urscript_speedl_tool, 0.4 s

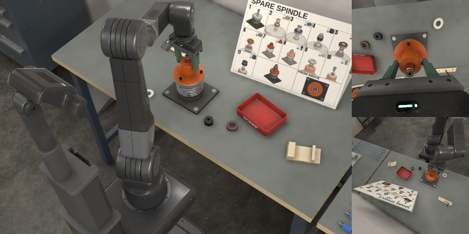R -60 1184 1179, 0 100 0, -77 0 64, 66. Base. Camera 1349, -7 78 62, 100 9 0

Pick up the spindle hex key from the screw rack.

speedl(in_tool([-0.001, -0.001, -0.104, 0.00, 0.00, 0.00]), a=5)
rq_move(103)
set_base([0.000, 0.000, 0.000])
